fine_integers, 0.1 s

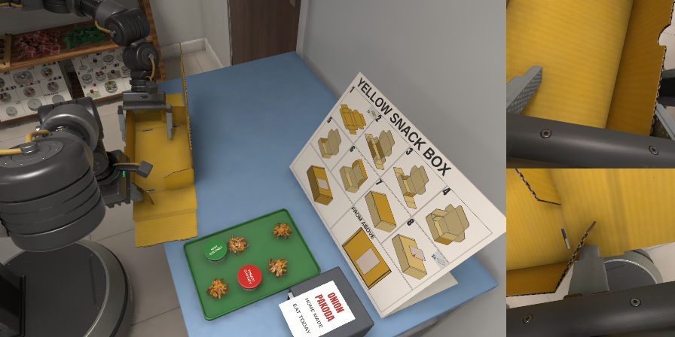R 464 -153 849, 23 13 -96, -20 -96 -18, 0. L 528 59 828, -22 -55 -81, -98 13 17, 110. Base. Camera 540 -703 1528, 24 59 -77, 93 -37 0
46414,-15345,84871,-29478,3262,-3215,0,52840,5923,82822,17314,-18712,3627,10988,0,0,0

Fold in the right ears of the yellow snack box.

49401,-12449,84867,-30389,3210,-3322,48,52708,6061,82297,17279,-18486,3286,10962,10,0,3
